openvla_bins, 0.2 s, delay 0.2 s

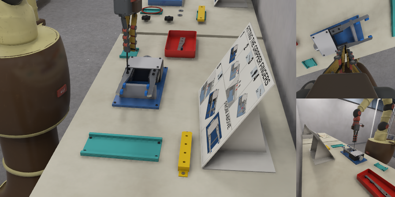R -67 -178 1340, 0 86 51, -44 46 -77, 4. Base. Camera 691, -1 -86 -50

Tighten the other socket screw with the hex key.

128 128 128 127 146 139 1 128 128 128
